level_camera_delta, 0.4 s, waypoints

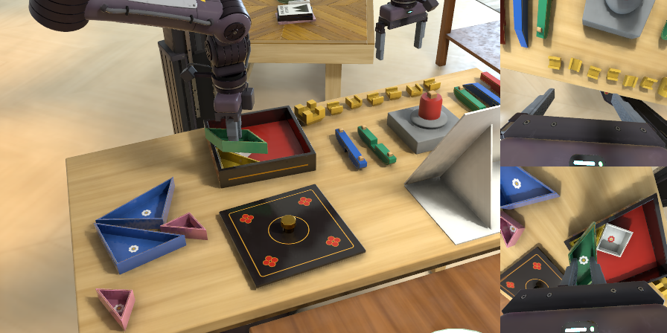R -77 669 1005, 0 100 0, 17 0 99, 22. L 341 654 1350, 0 100 0, -90 0 -44, 110. Base. Camera 1557, -4 60 80, 100 7 0

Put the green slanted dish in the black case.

R572513521500463499505 L500500500 B500500500
